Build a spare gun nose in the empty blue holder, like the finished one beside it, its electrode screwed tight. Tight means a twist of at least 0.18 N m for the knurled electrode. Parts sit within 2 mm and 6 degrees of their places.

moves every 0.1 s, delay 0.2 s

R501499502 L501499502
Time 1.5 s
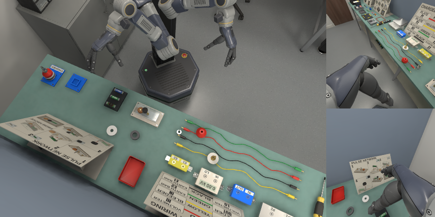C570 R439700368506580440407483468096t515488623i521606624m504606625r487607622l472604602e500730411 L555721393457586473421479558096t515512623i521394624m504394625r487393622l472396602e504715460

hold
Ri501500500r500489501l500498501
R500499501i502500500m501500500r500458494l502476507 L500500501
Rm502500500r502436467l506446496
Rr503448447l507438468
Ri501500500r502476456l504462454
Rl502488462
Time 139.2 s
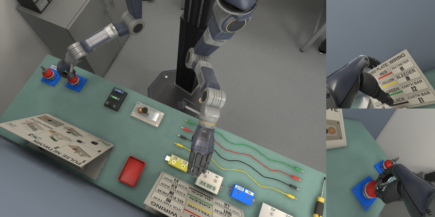C570 R369773398500600500402500518016t513532624i523563625m505563625r490542557l478541551e456725442 L523716279487587452522550584096t515512623i521394624m504394625r487393622l472396602e534724391

R501500501500519499500
R501500502500513500500
R501500502500507500500
hold
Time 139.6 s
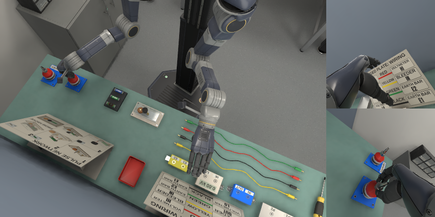C570 R369773397500600500414500550016t513532624i523563625m505563625r490542556l478542551e452723436 L523716279487587452522550584096t515512623i521394624m504394625r487393622l472396602e534724392

hold
R500500501500512500500
R500500501500522500500t508526490
R500500501500516500500
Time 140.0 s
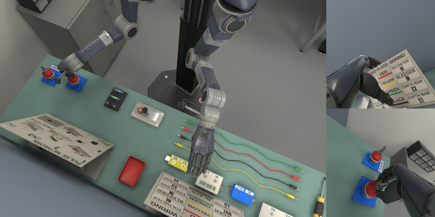C570 R369773398500600500417500555016t513532624i523563625m505563625r490542556l478542551e451722434 L523716279487587452522550584096t515512623i521394624m504394625r487393622l472396602e534724392

hold
hold
hold
R501500502500512500500t510526490
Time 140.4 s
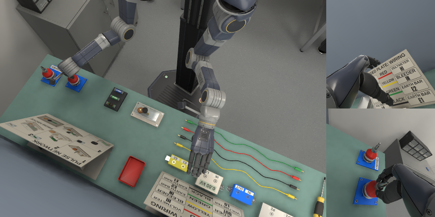C570 R369773397500600500428500570016t512532624i523563625m506563625r490542556l478542551e449720431 L523716279487587452522550584096t515512623i521394624m504394625r487393622l472396602e534724392

R500500501500522500500
R500500501500517499500
hold
R501500501500501500500
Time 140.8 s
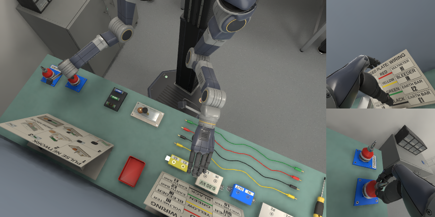C570 R369773397500600500443500582016t513532624i523563625m505563625r490542556l478542551e445717426 L523716279487587452522550584096t515512623i521394624m504394625r487393622l472396602e534724392

hold
R501500501500503500500
R500500501500512500500
R500500501500521500500t511526490
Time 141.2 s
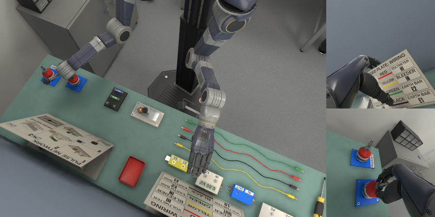C570 R369773398500600500444500583016t513532624i523563625m506563625r490542556l478542551e444717426 L523716279487587452522550584096t515512623i521394624m504394625r487393622l472396602e534724392

R501500501500516500500
hold
hold
R501500502t513526490
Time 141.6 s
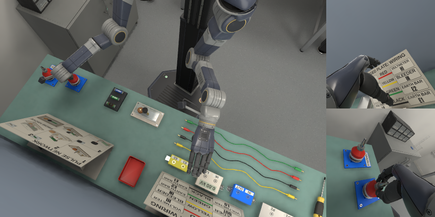C570 R369773397500600500462500593017t512532624i524562625m506564625r490542556l478542551e441713421 L523716279487587452522550584096t515512623i521394624m504394625r487393622l472396602e534724392

R500500502500502500500
R500500501500508500500
R500500501500513500500
R501500501500509500500t502522492m500487495
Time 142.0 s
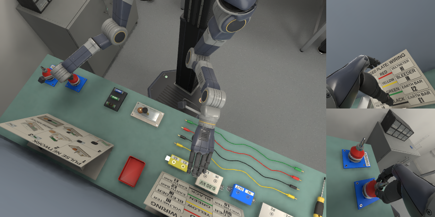C570 R369773398500600500465500594013t518534624i523561624m505562625r490543556l478542551e439712420 L523716279487587452522550584096t515512623i521394624m504394625r487393622l472396602e534724392

Rt502525490i498489496m500486494
Rt501525490
hold
R501500501t501519493i499492498m500489496
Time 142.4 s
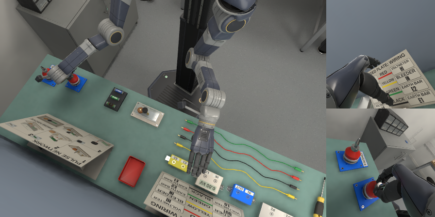C570 R369773398500600500474500597015t520532624i523561624m506563625r489543556l478542551e438710419 L523716279487587452522550584096t515512623i521394624m504394625r487393622l472396602e534724392

R501499501500501500500t500507498i500497499m500496499
R501499501500499500500t500499500i500501500m500501500
R501499501500482500500t500498500i500502500m500502500
R501499501499462500500t501497500i499503500m500503500
R502499501500453500500t500497500i500504500m500504500
R502499501500451500500t500497500m500502500
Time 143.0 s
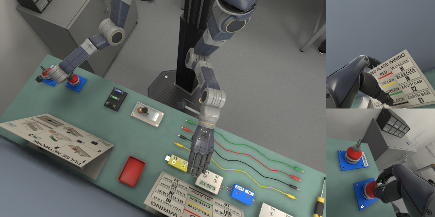C570 R368773398500600500457500590019t520530624i523563625m506565625r489543556l478542551e444716425 L523716279487587452522550584096t515512623i521394624m504394625r487393622l472396602e534724392

R501499500500451500500
R500499500499455500500t499498500r500499501l500499501
R500498500499472501500t497499500r500499504l501497503
R500498500500490501500t496499500i500501501m500501500l500499504
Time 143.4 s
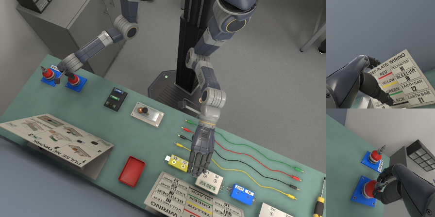C570 R369773398501600500408501539026t520526624i523567625m506568625r489543556l478542551e455724440 L523716280487587452522550584096t515512623i521394624m504394625r487393622l472396602e534724392

R501499500500498501500r500499507l500499503
Rt497500500l500500506
Rr500499505
Rt499500500
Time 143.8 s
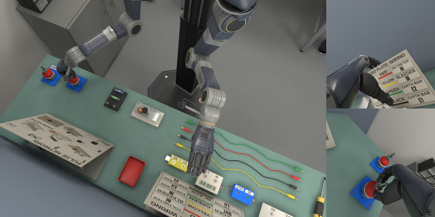C570 R369773398500600500403500523027t517526624i523568626m506568625r490541562l478540555e457725442 L523716279487587452522550584096t515512623i521394624m504394625r487393622l472396602e534724391

hold
Rt500505500i501494500m500495500
R500500500500499500500
R500500500500498500500t500505500i500494500m500495500
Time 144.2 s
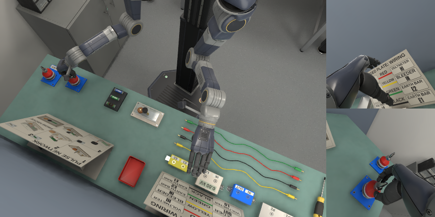C570 R369773398500600500403500523026t515526624i523567626m506568625r490540566l478539559e457725442 L523716279487587452522550584096t515512623i521394624m504394625r487393622l472396602e534724392

Rt500499500i500499500m500495500
Rt501507498i499495498m500497499
Rt502519494i498490496m500493496r500500498l501500498
Rt503527490i498486495m500490494r500500497
Rt502522493i498489496m500492496l501501497
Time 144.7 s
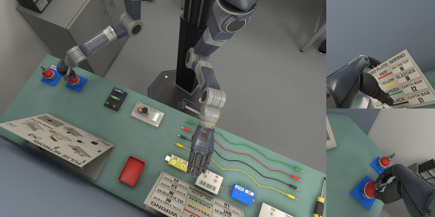C570 R368773398500600500402500521020t515528625i524563626m506562626r490540566l478539559e457725442 L523716279487587452522550584096t515512623i521394624m504394625r487393622l472396602e534724391

Ri498488496r500500497
R501500501t503521493r500500497l501501498
R501500501500504500500l500500498
R501500501500510500500r500501497l500500498
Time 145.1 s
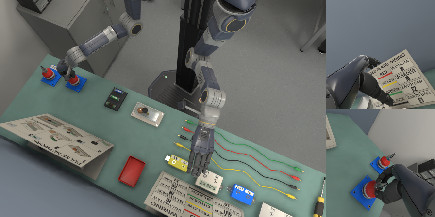C570 R369773398500600500402500521017t514530624i524562625m506562624r490540562l479540556e457725442 L523716279487587452522550584096t515512623i521394624m504394625r487393622l472396602e534724391

R501500500500511500500
R501500501500506500500r500501497l500501498
Rt506523492i498487496m499490496r500501497l500501498
Rt507526490i498486495m499489495l500501498
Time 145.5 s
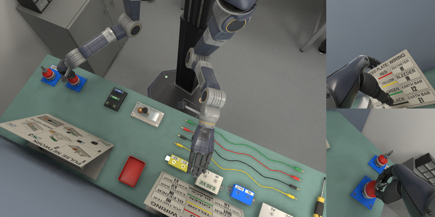C570 R369773398500600500406500533017t513531624i524562625m506562625r490541559l478540553e455724440 L523716279487587452522550584096t515512623i521394624m504394625r487393622l472396602e534724392

Rt507529489i497485495m499487495r500501498
R500500501500508500500t507528489m500488495r500501499
R500500501500522500500
R500500501500532500500t508527489
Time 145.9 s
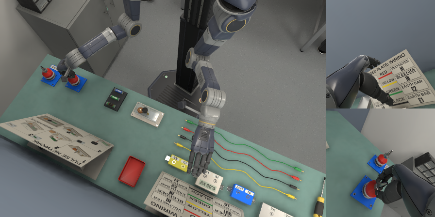C570 R369773398500600500407500537016t512531624i524562625m506562625r490542556l478541551e455724439 L523716279487587452522550584096t515512623i521394624m504394625r487393622l472396602e534724392

R500500501500535500500t510526490i497487495m499489495
R501500501500533500500t512525491i498488496e477485475
R501500502500528499500t513524491i498489496
R501500502500522499500t512523492i498491497
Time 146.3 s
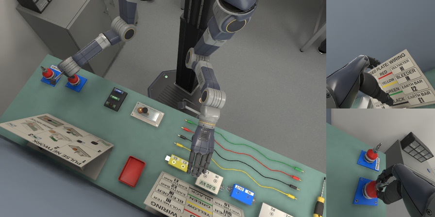C570 R368773397499600500435500576016t511531624i524559625m506564625r490542556l478541551e447719429 L523716279487587452522550584096t515512623i521394624m504394625r487393622l472396602e534724392

R502499501500516500500
R501499502500510500500t512522492
R501500502500505500500
hold
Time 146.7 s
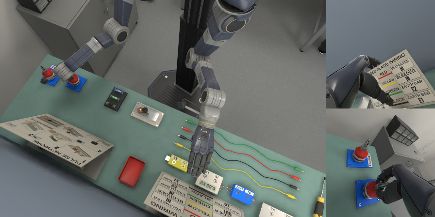C570 R368773397500600500455500589015t511532623i525559625m505564625r490542556l478541551e442715424 L523716279487587452522550584096t515512623i521394624m504394625r487393622l472396602e534724392

hold
hold
R501500501500511499500t513522492
R502500501500520499500
R502500501500515500500
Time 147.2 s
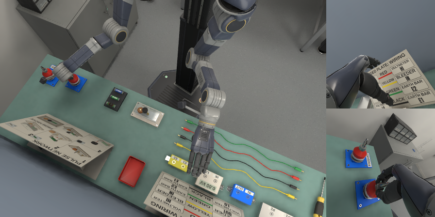C570 R368773398500600500458500591015t512532624i524559625m505564625r490542556l478541551e440713422 L523716279487587452522550584096t515512623i521394624m504394625r487393622l472396602e534724392

hold
Ri497491497m500486494
Rt493513496m501491497
Rt490504500
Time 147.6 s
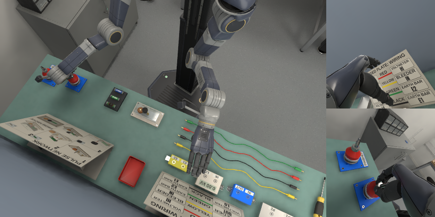C570 R368773397500600500475500597000t527545619i524555623m504559623r490543556l478541551e437710419 L523716279487587452522550584096t515512623i521394624m504394625r487393622l472396602e534724392

R502500501500500499500t493499501i499495498m501498499
R500500500500501499500t493490504i500500499m501506502r500499504l501499503
R499500500500490500500t495479506i501508501m501513504r500499505l501497506
R500499500500468500500t496476506i501512502m500515504r500498509l501498507
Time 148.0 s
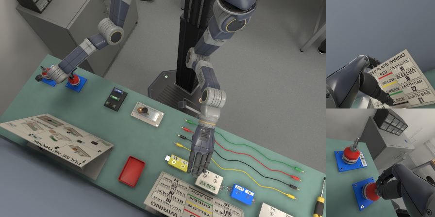C570 R369773398500600500476500597000t520550618i522556624m506552621r490543556l478541551e437710419 L523716280487587452522550584096t515512623i521394624m504394625r487393622l472396602e534724392

R502499500500451500500t497477505
R503500501500445500500t498484503r500499505l501500503
R504503502500444500500
R503505503500444500500t496498501
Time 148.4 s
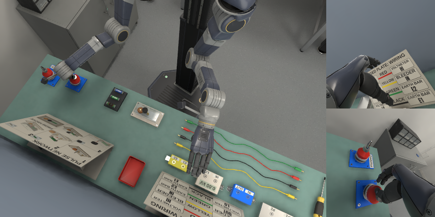C570 R368772397500600500431500573024t518529624i523567626m506568625r490540565l479539559e448720432 L523716279487587452522550584096t515512623i521394624m504394625r487393622l472396602e534724392

R502506503501446500500t496501500
R501505503501449501500e514506530
R500503502500452501500e504503527
R500499501499454501500t500501500e497501521
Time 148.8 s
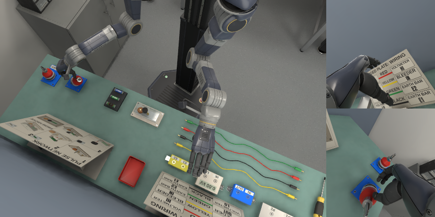C570 R369772397502600500401502510030t516523625i523568626m506568626r490540566l479539560e457725443 L524716279487587452522550584096t515512623i521394624m504394625r487393622l472396602e534724392

R501497500498455501500e489499517
R501497500498465501500
R500498501499482501500e491498507
hold
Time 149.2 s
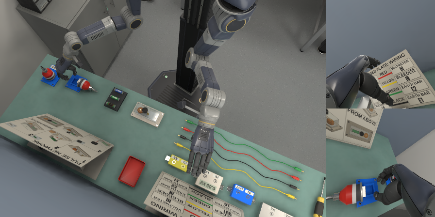C570 R369773398501600500420501439028t515525625i523568626m506568626r490540566l479539560e455725454 L523716280487587452522550584096t515512623i521394624m504394625r487393622l472396602e534724391

R500498500
hold
R503498499501499502500t500493500i500508500m500508500
R507496497504497504500t500484500i500516500m500516500
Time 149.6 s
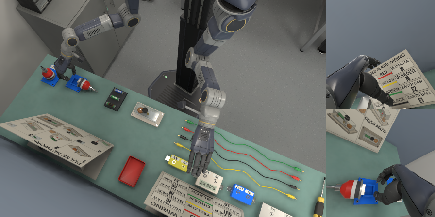C570 R369773398501600500426501432028t515525625i523568626m506568626r490540566l479539560e454725455 L523716279487587452522550584096t515512623i521394624m504394625r487393622l472396602e534724391

R512495494508496506500t500477500i500523500m500521500
R516496492510494508500t500481500i500518500m500518500
R517496491511493510500
R517497490511493510500
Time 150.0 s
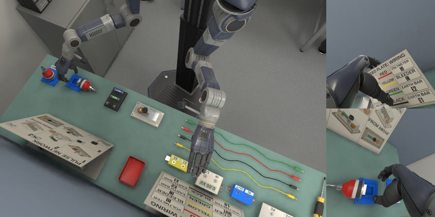C570 R372772396494599508430501429064t515507625i523587626m506586626r490540566l479539560e457726455 L523716280487587452522550584096t515512623i521394624m504394625r487393622l472396602e534724391

R517499490511493510500
R517502491511493510500
R517504491511493510500
R518506491511493510500
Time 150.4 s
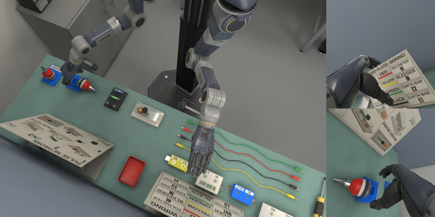C570 R378771392477595523437504422078t515500625i523593626m506593626r490540566l479539560e462726455 L523716279487587452522550584096t515512623i521394624m504394625r487393622l472396602e534724391

R518507491511493510500
R518509491511492509500
R516510492511493509500
R515511493510494509500
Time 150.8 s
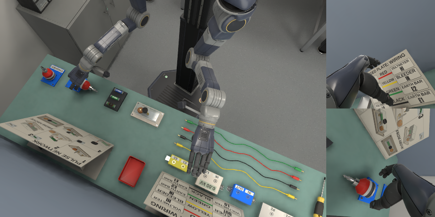C570 R385774388461585535445509417078t515500625i523593626m506593626r490540566l479539560e465726455 L523716279487587452522550584096t515512623i521394624m504394625r487393622l472396602e534724391

R514510493508494508500
R511509495507495506500
R508507497505497504500
hold
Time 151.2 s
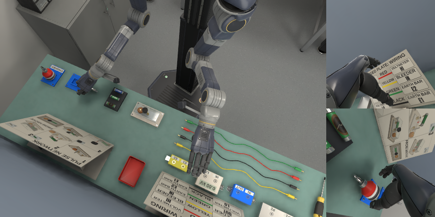C570 R391778385447574542452515414078t515500625i523593626m506593626r490540566l479539560e465726455 L523716279487587452522550584096t515512623i521394624m504394625r487393622l472396602e534724391

hold
hold
hold
hold
R500499501
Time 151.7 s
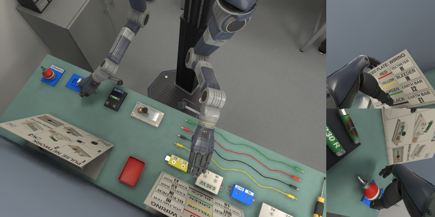C570 R392779385445571543453516413078t515500625i523593626m506593626r490540566l479539560e465726455 L523716279487587452522550584096t515512623i521394624m504394625r487393622l472396602e534724391

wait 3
R495506505
R490513509
R488516511
R488515511
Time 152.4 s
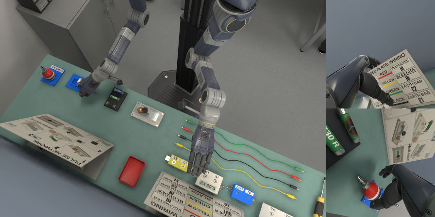C570 R391780385445571543453516413078t515500625i523593626m506593626r490540566l479539560e465726455 L523716279487587452522550584096t515512623i521394624m504394625r487393622l472396602e534724391

R491512509
R495508506
R497504504
R498502502
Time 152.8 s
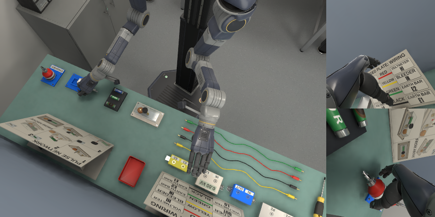C570 R385787390445571543453516413078t515500625i523593626m506593626r490540566l479539560e465726455 L523716279487587452522550584096t515512623i521394624m504394625r487393622l472396602e534724391

hold
hold
hold
R501500502t500503500i500497500m500495500
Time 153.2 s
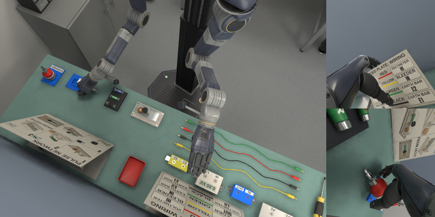C570 R384788390445571543453516413078t515500625i523593626m506593626r490540566l479539560e464726455 L523716279487587452522550584096t515512623i521394624m504394625r487393622l472396602e534724391

hold
R500500502
Rt500503500i500498500m500495500
Ri500498500m500495500
Rt500503500i500498500m500495500
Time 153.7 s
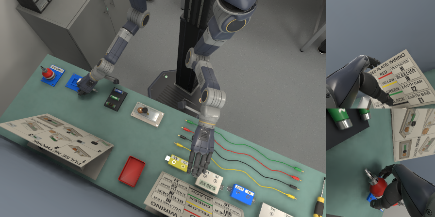C570 R384788391445571543453516413071t515503625i523590626m506588626r490540566l479539560e465726455 L523716279487587452522550584096t515512623i521394624m504394625r487393622l472396602e534724391

Rt500503500i500497500m500495500
Rm500495500
Rt500503500i500498500m500495500
Rt500503500i500497500m500494500
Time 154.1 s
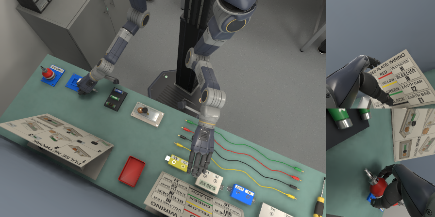C570 R384788391445571543453516413063t515506625i523587626m506581626r490540566l479539560e465726455 L523716279487587452522550584096t515512623i521394624m504394625r487393622l472396602e534724391

Rm500494500
Rt500503500i500497500m500494500
Rt500503499i500497499m501494499
Rt500504499i500497499m501494499
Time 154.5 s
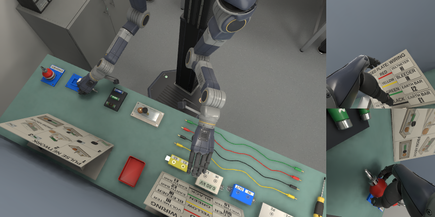C570 R384788391445571543453516413056t515509625i523584626m506576626r490540567l479539560e465726455 L523716279487587452522550584096t515512623i521394624m504394625r487393622l472396602e534724391

Rt500504500i500496500m500494500
Rt500506500i500495500
Rm500494500
Ri500495500m500493499
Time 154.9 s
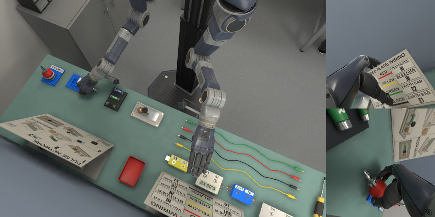C570 R385788390444571543453516413051t516510624i523579625m506573626r490540567l479539560e465726455 L523716279487587452522550584096t515512623i521394624m504394625r487393622l472396602e534724391

Rt499506500i500496500m500493499
Rt499501500i500496500m500493499
Ri500495500m500493499
Rm500493499
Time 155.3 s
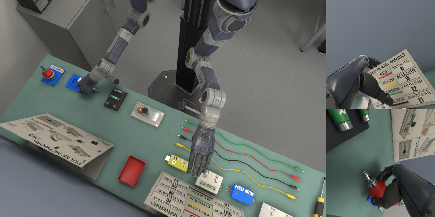C570 R385788390445571543453516413048t516509624i523574625m506570626r490540567l479539560e465726455 L523716279487587452522550584096t515512623i521394624m504394625r487393622l472396602e534724391

Rt499503500i500496500m500493499
Rt499503500i500495500
Rt499503500m500493499
Rt499503500i500495500
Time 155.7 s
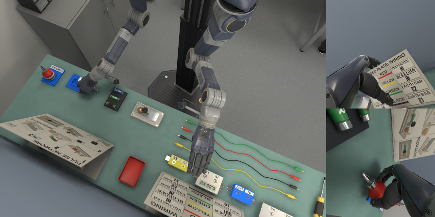C570 R385788390444571543453516413048t516505624i523569625m506567626r490540567l479539560e465726455 L523716279487587452522550584096t515512623i521394624m504394625r487393622l472396602e534724391

Ri500494500m500494499
Rt499504500m500494499
Ri500494499m500494499
Rt499504500i500493499m500493499
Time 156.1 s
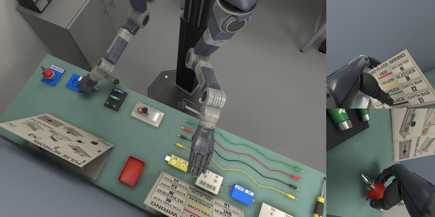C570 R385788390445571543453516413047t516502624i524565626m507564626r490540567l479539560e465726455 L523716279487587452522550584096t515512623i521394624m504394625r487393622l472396602e534724391

hold
Rt499504500i500494500m499493499
Ri500494500m499492499
Rt499504501i500493500m499492499
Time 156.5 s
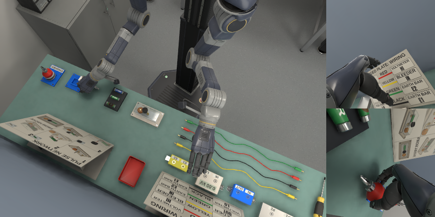C570 R385788390445571543453516413046t516500624i524560626m507561627r490540567l479539560e465726455 L523716279487587452522550584096t515512623i521394624m504394625r487393622l472396602e534724391

Rt499503500i499492499m500492498
Rt500503500
Rt500518501i498492496m499492496r500500498l500500499
Rt501530500i497487494m499488494r500500497l500500497
